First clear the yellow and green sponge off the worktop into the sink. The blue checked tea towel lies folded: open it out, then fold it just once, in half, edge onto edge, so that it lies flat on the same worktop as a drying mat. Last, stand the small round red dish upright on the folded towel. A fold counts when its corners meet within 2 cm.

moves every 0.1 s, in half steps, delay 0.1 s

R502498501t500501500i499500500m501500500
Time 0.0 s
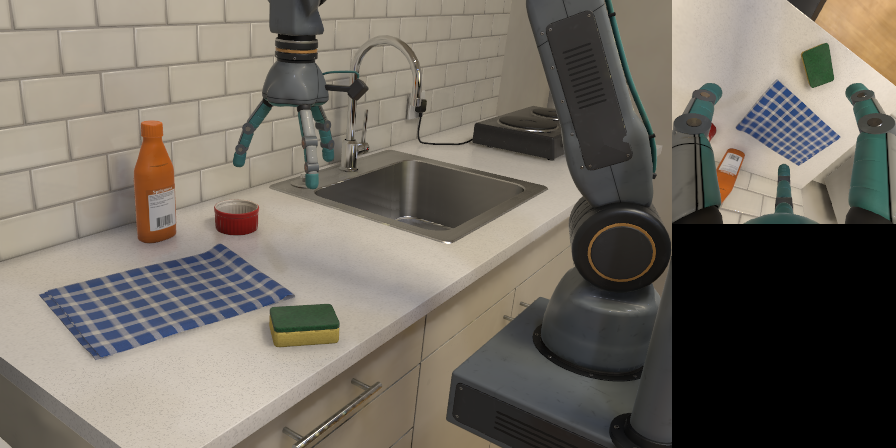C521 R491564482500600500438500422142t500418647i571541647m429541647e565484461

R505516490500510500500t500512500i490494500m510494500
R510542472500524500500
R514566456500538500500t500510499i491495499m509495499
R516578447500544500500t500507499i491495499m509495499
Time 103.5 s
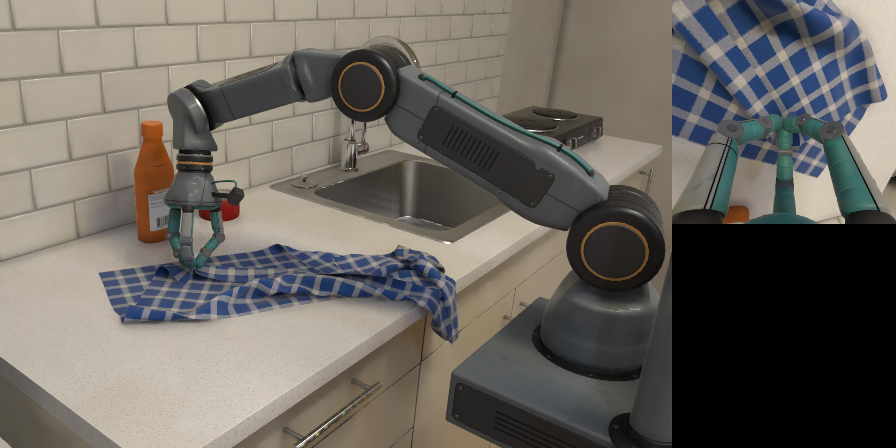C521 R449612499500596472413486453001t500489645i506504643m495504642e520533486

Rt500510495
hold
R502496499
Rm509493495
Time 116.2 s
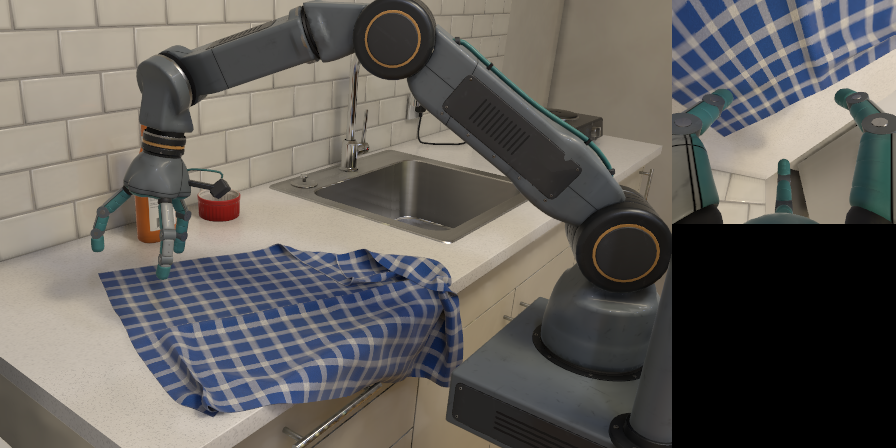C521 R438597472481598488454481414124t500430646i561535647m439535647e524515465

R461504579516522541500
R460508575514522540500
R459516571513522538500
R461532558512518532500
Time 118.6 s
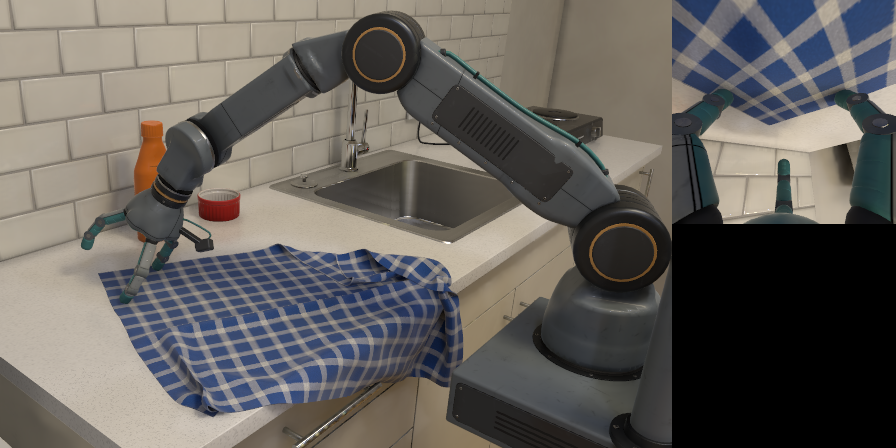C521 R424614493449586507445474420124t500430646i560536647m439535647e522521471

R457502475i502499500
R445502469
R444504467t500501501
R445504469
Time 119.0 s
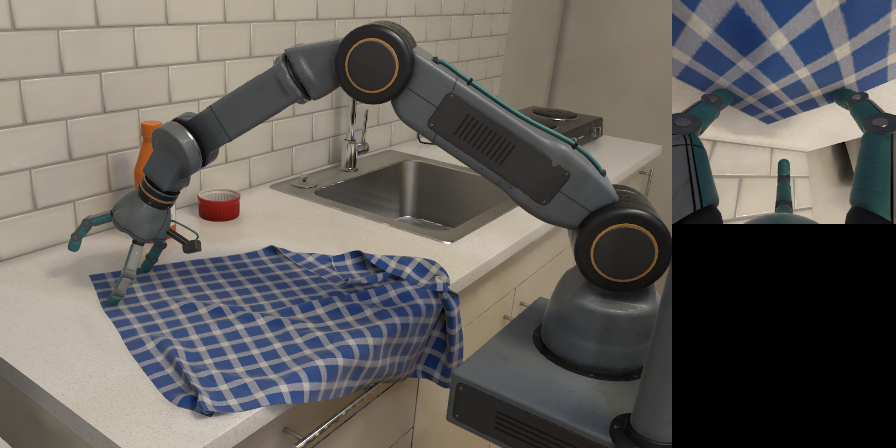C521 R418614490449586507445474420124t500429646i561534647m439535647e519525470

R445504469
R442504467t500502500
R443504469
R443504469
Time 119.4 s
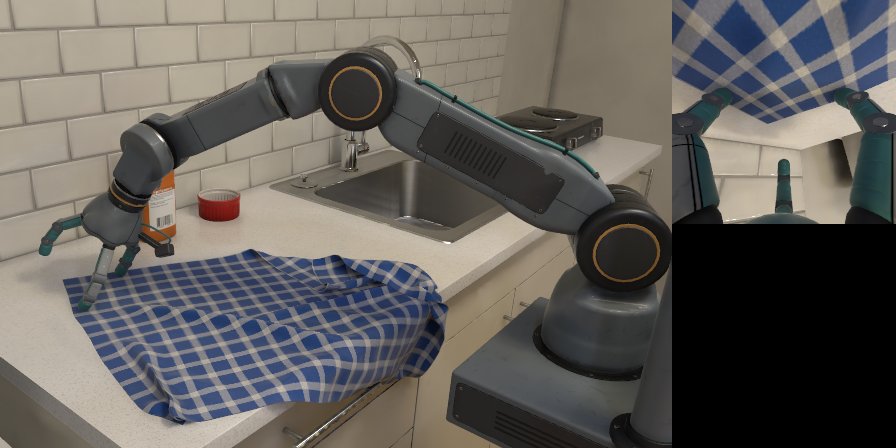C521 R409614484450586507445474420124t500429647i561534647m439535647e513534467

R452504473i500501500
R470504482
hold
hold
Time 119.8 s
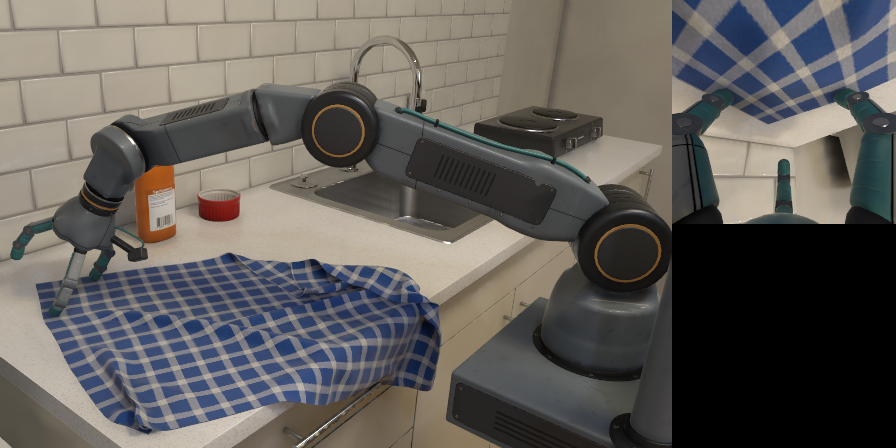C521 R400614480450586507445474420124t500430646i561535647m439535647e508546464

hold
hold
R508476498t500512500i489494500m510494500
R518448497
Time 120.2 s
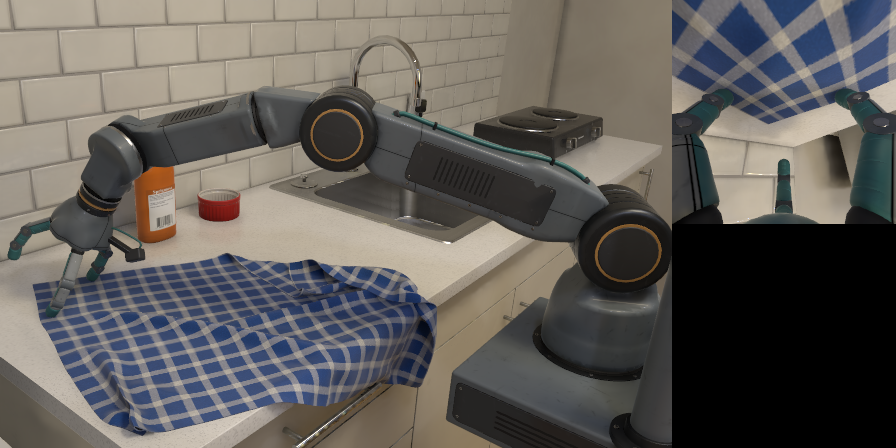C521 R400614480449586507445474420123t500430646i561535646m440535647e509545464

R531424499t500510500i490494500m510494500
R545420503t500505500i489494500m510494500
R570432512t500503500i489494500m511494500
R597446523t500504500i489494500m511494500
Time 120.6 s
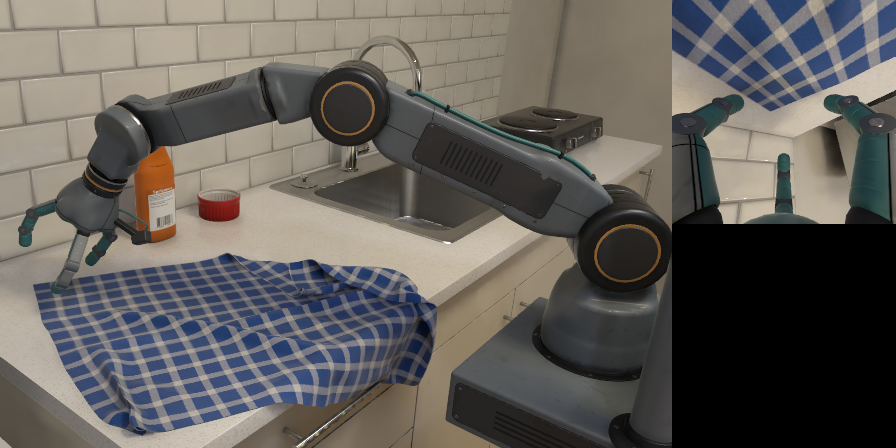C521 R405603480449585508445474420094t500443647i546527647m453527647e515530464

R618460531t500507500i490494500m510494500
R628470537t500509500i496497500m504498500
R630476536t500509500i496498500m504498500
R630480538t500501500
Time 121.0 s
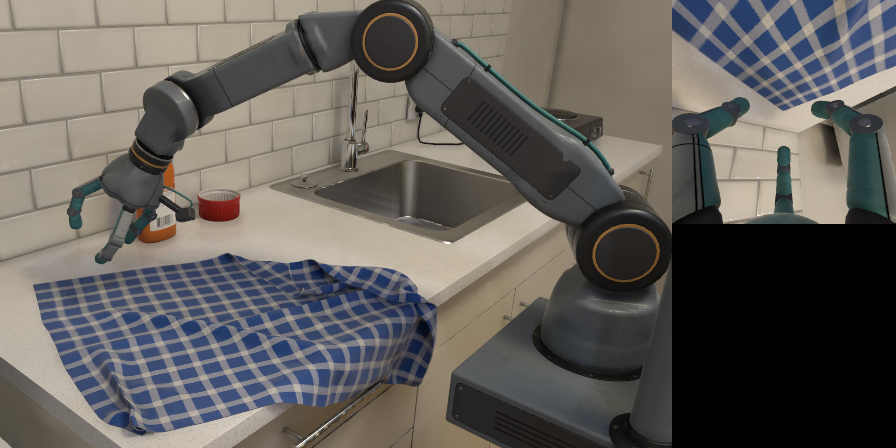C521 R421597484448585508445474420074t500450647i537521647m463521647e526514465

R630484538t500504499i490495498m510494498
R630488538499498496500t500505500i499499500m501499500
R630494536500488492500t500505500
R629500534500478487500t500501501i503501501m497502501
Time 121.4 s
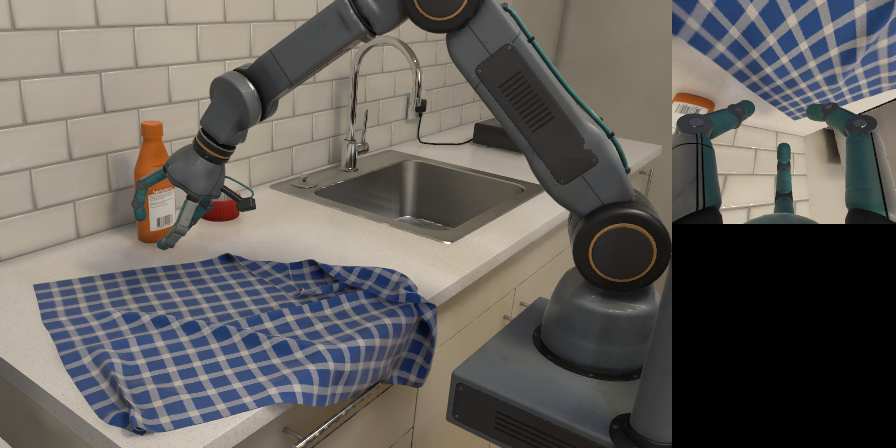C521 R443595490448585508445474420061t500456646i531518646m469518646e540499467

R629508534501470483500t500502500i502501500
R629512532502466479500
R628516531502466479500
R628518531500464479500
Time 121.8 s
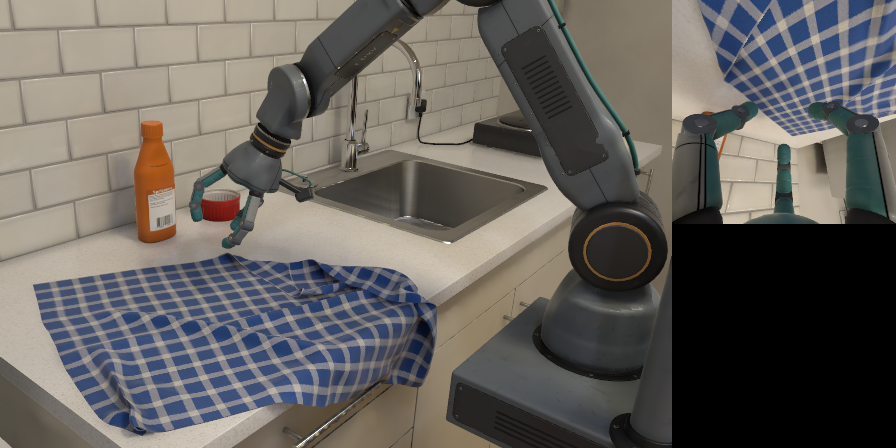C521 R468596496456590500458480412064t500459646i535520646m466520647e555491472

R624522530500464479500
R612528527500466479500
R572548516502476485500
R526564505502486491500
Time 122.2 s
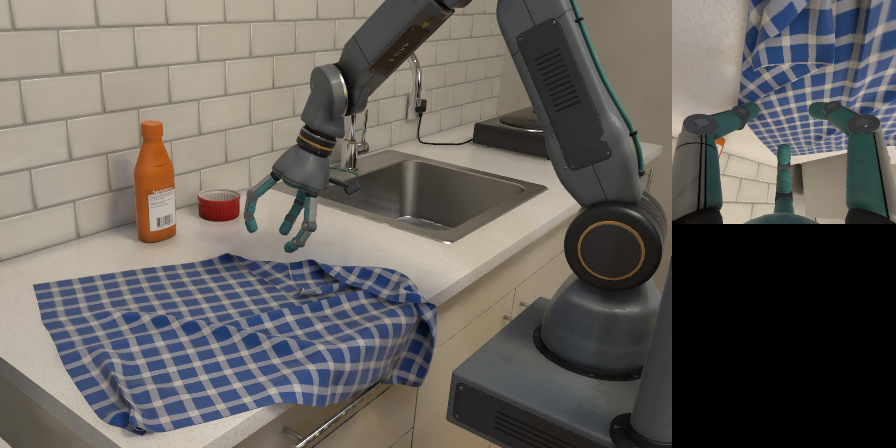C521 R487599500466594493472483405064t500460646i535520646m466520647e560489474

R500556500501494496500
hold
hold
hold
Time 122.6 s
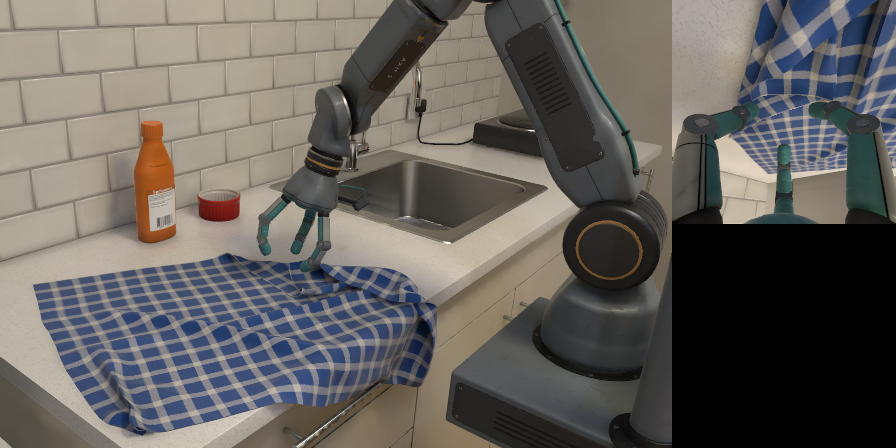C521 R490608500470595492478485404064t500460646i535520646m466520647e556492478

R500498500
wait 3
R500500500
hold
hold
R500498500
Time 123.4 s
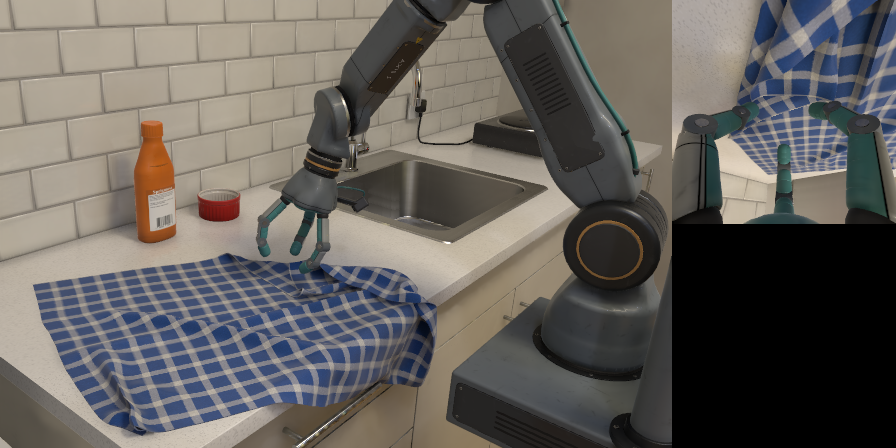C521 R490609500470595492478485404064t500460646i535520646m466520647e556492478

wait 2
R505514496t500502500i498499500m503498500
R508528493t500506499i492496499m509495498
R510540493t500502500i497498500m503498499
R508538493i500500501m498501500
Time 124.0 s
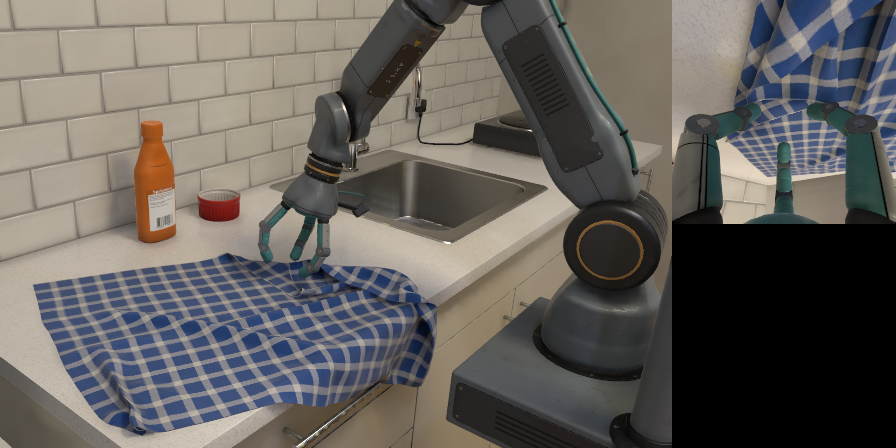C521 R490611499470595492478485404055t500463646i531518646m471517646e555493478

R507534496
R504526499i502501500
hold
R502506501
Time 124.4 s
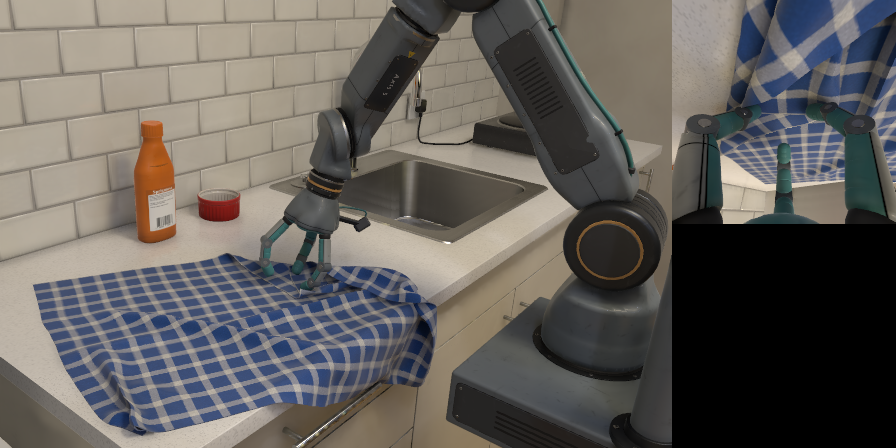C521 R491617499470595492478485404059t500463646i532519646m467519646e552495480

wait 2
R502506499
Rt500504499i495495499m507496498
R504506501t500510498i488492497m513492496
Rt500513497i484489495m517490495
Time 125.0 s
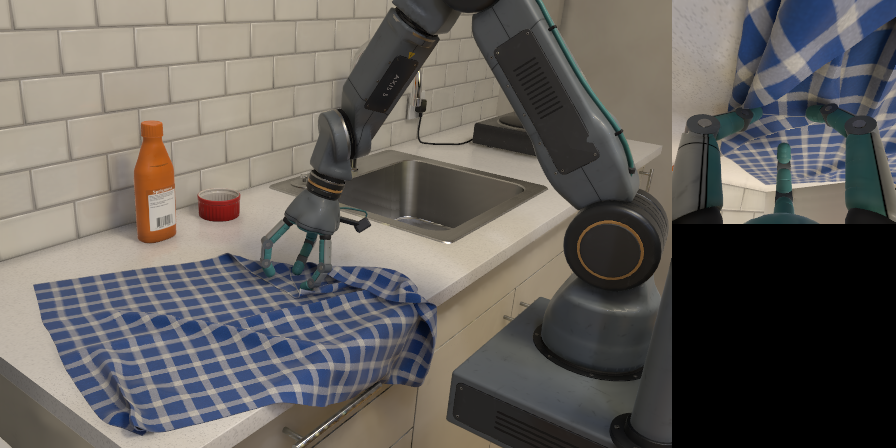C521 R491617499470595492478485404048t500467645i527517645m473516645e552495480

R504504501t500511498i487491496m514492496
Rt500509498i490493497m510494497
R504500501t500508499i493496498m507496498
R504498501t500506499i494497499m505497499
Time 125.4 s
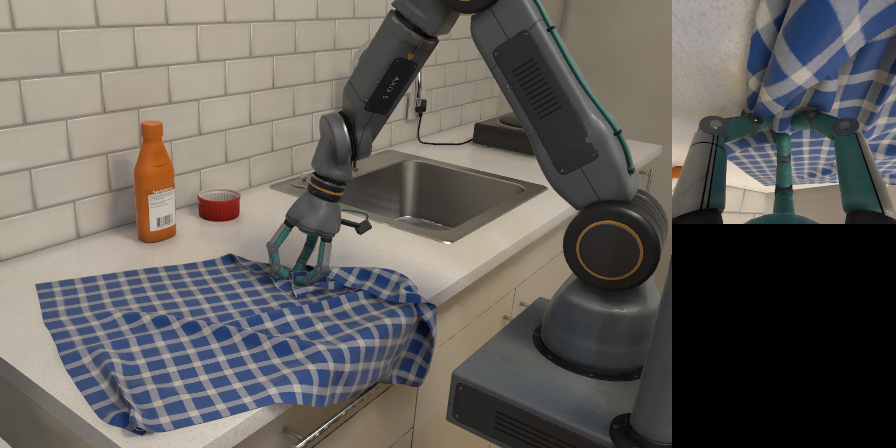C521 R492618499470595492478485404019t500479643i514508641m486508641e551495480

R504498501t500504500m503498500
R504496501t500503500i498498500m502499501
Rt500502501i500499501m500500502
R504496501t500502501i499499501m501500501
Rt500502500i498499500m502499500
